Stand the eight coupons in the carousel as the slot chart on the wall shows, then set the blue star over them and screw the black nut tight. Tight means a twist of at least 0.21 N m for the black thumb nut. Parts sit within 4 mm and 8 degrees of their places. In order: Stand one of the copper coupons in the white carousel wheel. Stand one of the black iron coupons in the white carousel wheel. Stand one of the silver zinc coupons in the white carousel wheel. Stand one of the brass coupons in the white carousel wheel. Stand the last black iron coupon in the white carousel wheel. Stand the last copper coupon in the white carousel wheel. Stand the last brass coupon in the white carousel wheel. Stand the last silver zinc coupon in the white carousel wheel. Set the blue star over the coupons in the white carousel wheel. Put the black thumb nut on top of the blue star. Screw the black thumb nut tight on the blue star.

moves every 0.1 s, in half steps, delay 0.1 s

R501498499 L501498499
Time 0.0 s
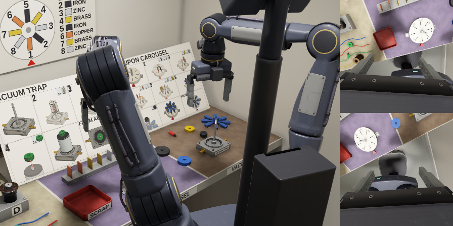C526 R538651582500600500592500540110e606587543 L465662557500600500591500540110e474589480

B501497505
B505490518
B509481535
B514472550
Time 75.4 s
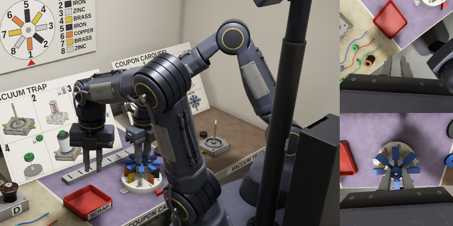C526 R490706583500600500567500574025e552599583 L459680528500600500600500500020e504589472

R503510500
R503510500
R503510500
R503510500
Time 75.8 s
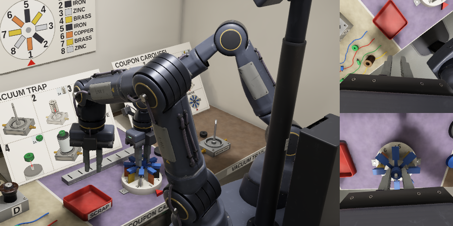C526 R490709583500600500567500574025e551600583 L459680528500600500600500500020e504589472

R503510500
R503506500
R503504500500500500521
hold
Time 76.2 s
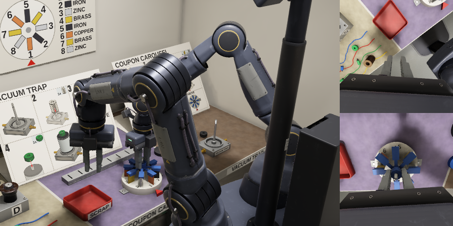C526 R490711583500600500567500574025e550601583 L459680528500600500600500500020e504589472

hold
hold
hold
hold
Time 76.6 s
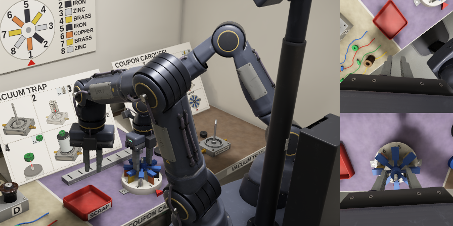C526 R490711583500600500567500574046e549601583 L459680528500600500600500500020e504589472

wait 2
R503476500500500500506
R504454504
R517440522501498501500
R533444546500494500500
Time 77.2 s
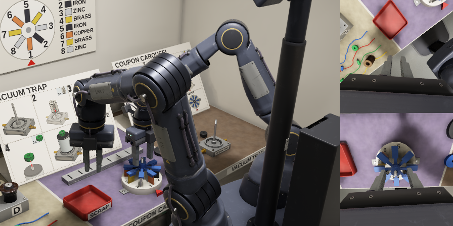C526 R490705584500600500567500574052e552599583 L459680528500600500600500500020e504589472

R548462569500490500500
R559484584500488500500
R564496593500486500500
R563500592500484500500
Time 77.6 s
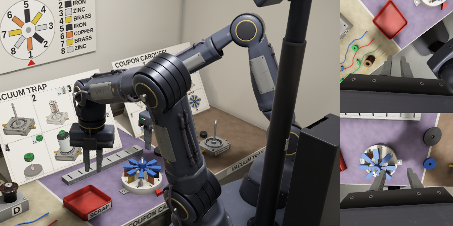C526 R500699598500600500561500579052e563595589 L459680528500600500600500500020e504589472

R564500593500484500500
R564500593501486499500
R564498593501486499500
R564498593500484500500
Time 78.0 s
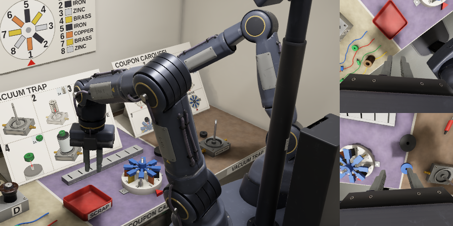C526 R513699618500600500552500585052e572595597 L459680528500600500600500500020e504589472

R561498590500484500500
R564498593500486500500
R561500590501486499500
R563500592501486499500
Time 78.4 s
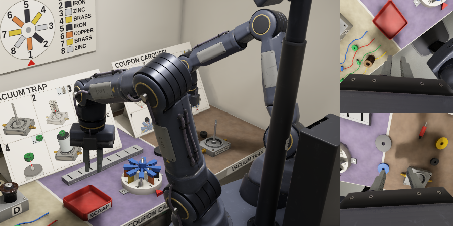C526 R525699637500600499543501590052e580596603 L459680528500600500600500500020e504589472

R563498592501484501500
R561500590501484501500
R560516586500486500500
R552536577501486499500
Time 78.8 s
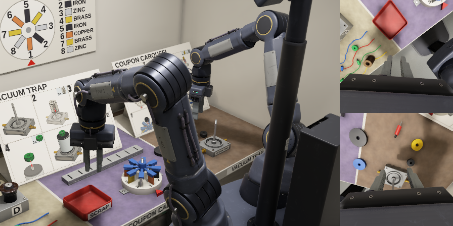C526 R538699656500600500532500595052e585598609 L460680528500600500600500500020e504589472

R540564560501486499500
R526584536501486499500
R512578513500490500500
R504558502
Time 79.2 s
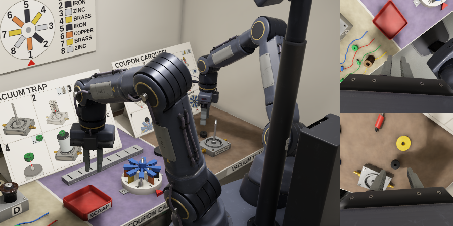C526 R545715668501600499522501598052e584607620 L459680528500600499600500500020e504589472

R500530497501498501500
hold
hold
hold
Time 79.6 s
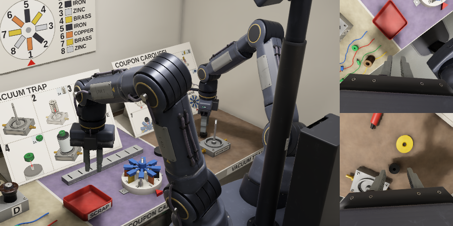C526 R545719667500600500521500598052e583609622 L460680528500600499600500500020e504589472

R500498500
hold
R502506496500500500492
R501520492
R502532490
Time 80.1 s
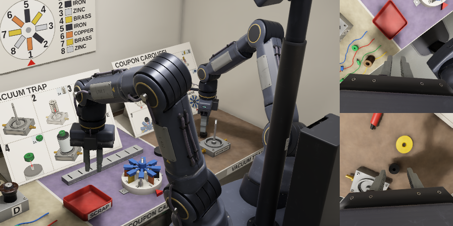C526 R545719667500600500521500598052e583609622 L460680528500600499600500500020e504589472

R502538493
R502530496
hold
hold
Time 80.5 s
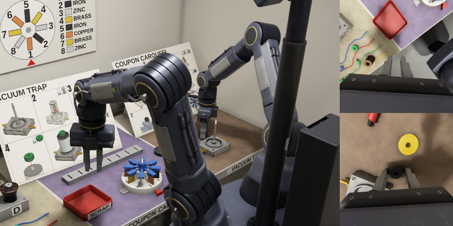C526 R545726666500600500521500598044e581612624 L459680528500600499600500500020e504589472

hold
R500498500500500500460
R500498500500500500460
R501500499500500500460
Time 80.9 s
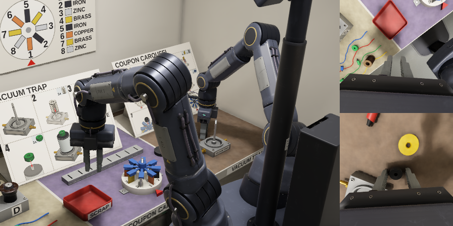C526 R545727666500600500521500598044e580612624 L460680528500600499600500500020e504589472

hold
hold
R500498497500500500467
hold
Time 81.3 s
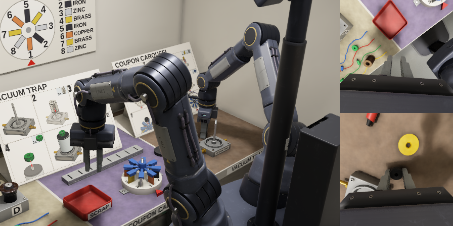C526 R545727666500600500521500598028e580612624 L459680528500600499600500500020e504589472

hold
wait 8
R499474499
R500446497
R499414496501494501500
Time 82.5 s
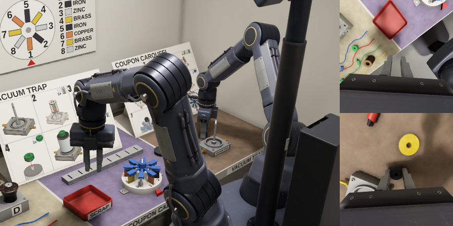C526 R545725666500600499521500598028e581611623 L459680528500600499600500500020e504589472

R496400490500486500500
R486396478500474500500
R473408460500464500500
R460438437500460500500
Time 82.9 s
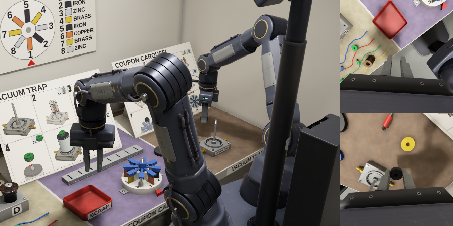C526 R544706664500600500512500599028e587603616 L460680528500600499600500500020e504589472

R448468420499458499500
R444490413499460499500
R442496410500460500500
R440498409500460500500
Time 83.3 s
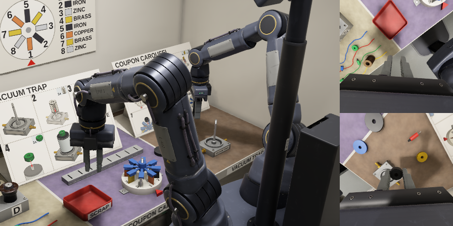C526 R534698649500600500483500598028e587598609 L459680528500600499600500500020e504589472

R440500409500460500500
R442500410499460501500
R443500412499460501500
R443498412500460500500
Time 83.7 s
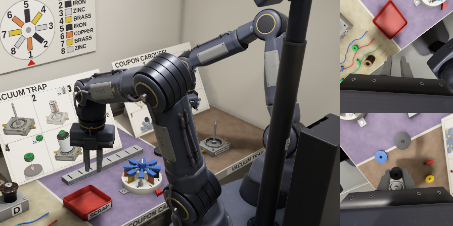C526 R521698630500600500455500589028e583597606 L459680528500600499600500500020e504589472

R442498410500460500500
R443498412500462500500
R440498409499460501500
R440500409499460501500
